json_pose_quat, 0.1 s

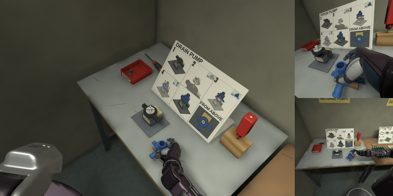R 478 -21 77, 23 76 -61, 95 -30 0, 36, tips 13 5 104, 13 73 105, 5 36 63, -9 34 55, -18 33 50. Base. Camera 85 -197 891, 54 35 -77, 54 -84 0
{"arm": {"position": [0.478, -0.021, 0.077], "rotation": [0.262, -0.724, -0.530, -0.354], "gripper": 0.036, "thumb": [0.013, 0.005, 0.104], "index": [0.013, 0.073, 0.105], "middle": [0.005, 0.036, 0.063], "ring": [-0.009, 0.034, 0.055], "little": [-0.018, 0.033, 0.050]}, "base": [0.000, 0.000, 0.000]}

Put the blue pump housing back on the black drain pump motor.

{"arm": {"position": [0.478, -0.020, 0.078], "gripper": 0.034, "thumb": [0.013, 0.009, 0.104], "index": [0.013, 0.070, 0.105], "ring": [-0.009, 0.033, 0.055]}}
